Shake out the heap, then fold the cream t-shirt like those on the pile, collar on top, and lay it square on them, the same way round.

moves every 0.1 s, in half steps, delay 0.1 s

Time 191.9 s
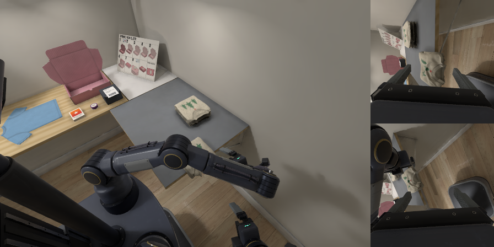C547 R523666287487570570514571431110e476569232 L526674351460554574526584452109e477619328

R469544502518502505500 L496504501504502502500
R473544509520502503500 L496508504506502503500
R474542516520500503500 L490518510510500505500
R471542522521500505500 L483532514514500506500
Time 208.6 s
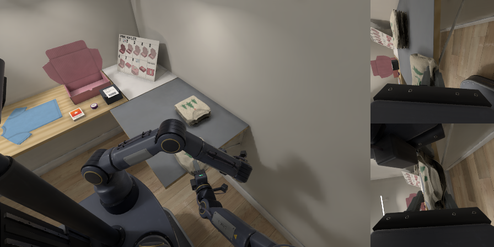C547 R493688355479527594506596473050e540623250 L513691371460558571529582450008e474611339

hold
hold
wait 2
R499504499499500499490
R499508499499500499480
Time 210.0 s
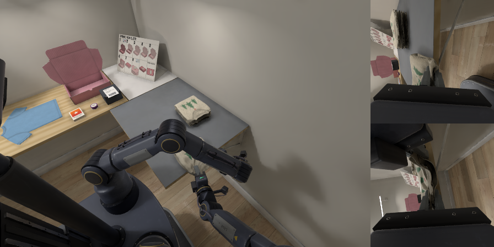C547 R493692354479528594506596473010e541626250 L513691371460558571529582450008e474611339

hold
R497500500500500500495
R497500500500500500495
R497498500500500500495
hold
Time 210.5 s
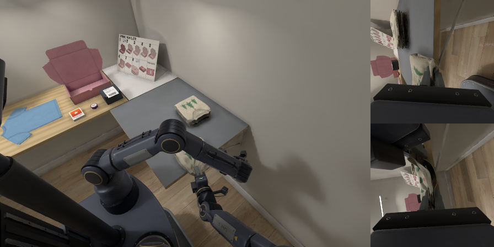C547 R493692354479527594506596473008e541627250 L513691371460558571529582450008e474611339

hold
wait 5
R497494503 L496496501
R496486504 L496488504
R493478507 L493480507
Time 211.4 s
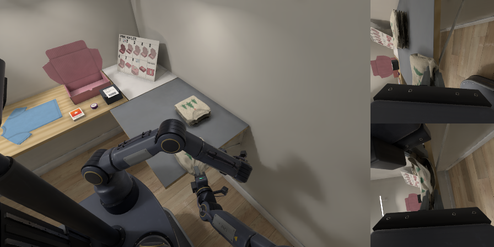C547 R493692354479527594506596473008e541626250 L513691371460558571529582450008e474611339

R490472510e494478506 L490474510499500499500
R487468512 L487470512
R485466514 L487468515
R484466515 L484468518
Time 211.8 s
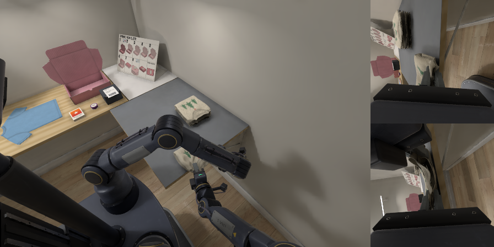C547 R492687356479527594506596473007e539621252 L512687372460559571529581449008e472606340

R481468518 L483468519
R481470521 L483470519
R482472522 L481472521
R484474521 L482474522
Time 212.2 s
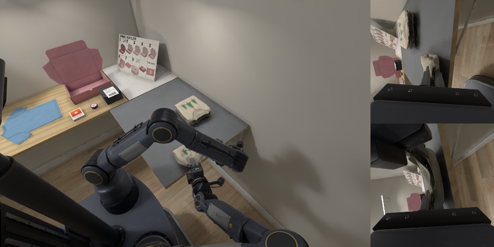C547 R488681359479528594506596473007e536614256 L509680376460559571529581449008e468601343

R484478518e492484518 L484476521
R485482517e495490515 L485482517
R487490512 L488488511
L493494507
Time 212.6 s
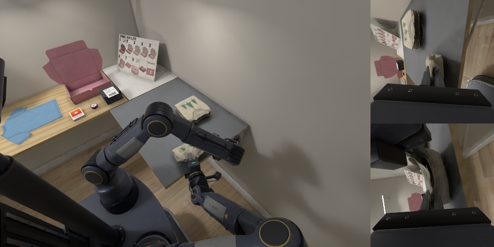C547 R486676363479528594506596473007e534610261 L506676380460559570529581449008e465597345

L497496503
hold
R497498500
hold
R497490500e500494497 L497490500e500494500
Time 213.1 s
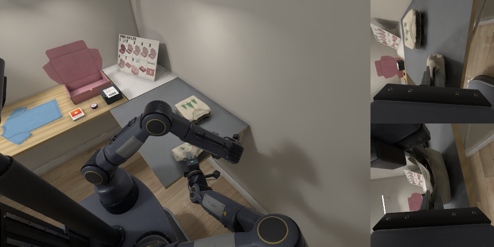C547 R485676364479527594506596473007e534609262 L505675381460558571529581449008e464596346

R497478500e500480497 L497478500e500480500
R497464500e500466500 L497462500e501466501
R497452500e499454499 L497452500e500456503
R497444500e496448496 L497446500e499452501
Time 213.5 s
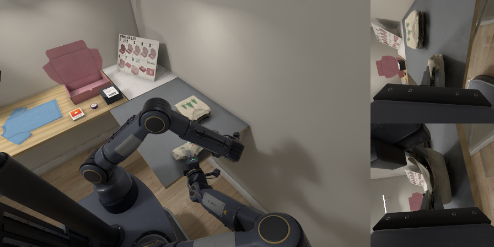C547 R485671364479527594506596473007e534605262 L505671381460558571529581449008e464592345

R497446500e496450496 L497446500e499454501
R497452500e500456497 L499452499e500458500
R499456501e501460499 L500456500e501460501
R499458501e503462500 L497458500e503460500
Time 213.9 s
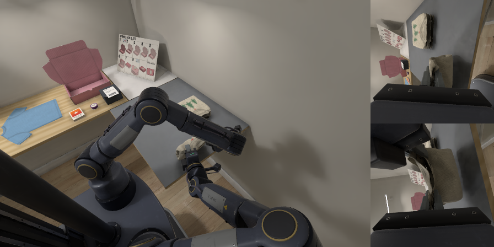C547 R485661364479528594506596473007e533594261 L505660381460559571529581449008e463582346

R497458500e503460500 L497458500e501458501
R497458500e503460500 L497458500e503458500
R497458500e503460500 L497458500e501460501
R497458500e503462500 L497458500e501460501
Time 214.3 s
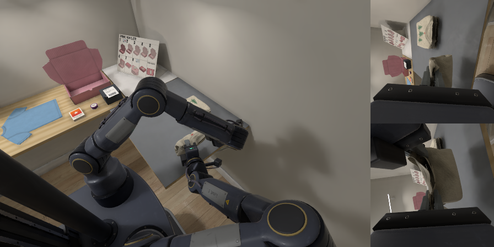C547 R485652364479528594506596473007e533586261 L505652381460559571529581449008e463573346

R497468500e507470504 L497468500e504464502
R497484500e507486504 L497484500e506478500
L499494501
hold
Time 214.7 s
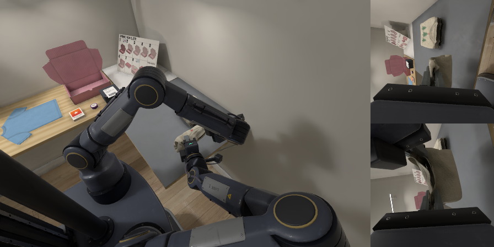C547 R485646364479527594506596473007e534579262 L505645381460559571529581449008e464566346

hold
R497496500
hold
hold
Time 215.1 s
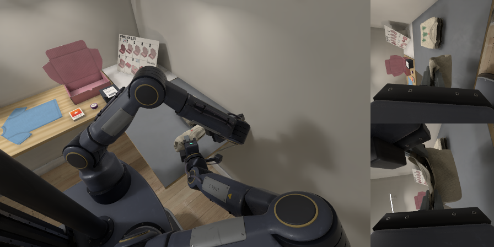C547 R485646364479527594506596473007e534579262 L505645381460558571529581449008e464566346

hold
hold
R497496511 L497496511
R495494527 L497492525
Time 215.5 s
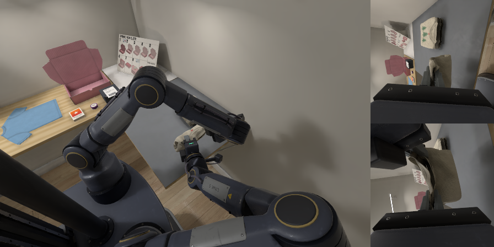C547 R485646364479527594506596473007e534579262 L505645381460558571529581449008e464566346

R493490545 L495490544
R494488558 L496488556
R494486564 L495486565
R494488566e482490556 L495484568
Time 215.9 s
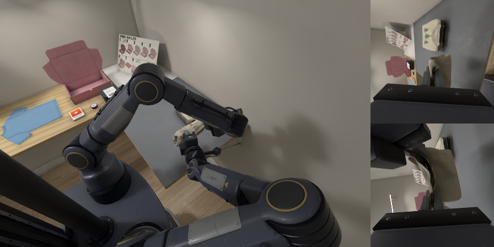C547 R484644372479527594506596473007e532578269 L505644389460559570529581449008e463566349

R493488568e479490559 L494486569
R491490569e476490559 L494488569
R494490569e472492557 L497492569
R495492568e476498550 L497494569
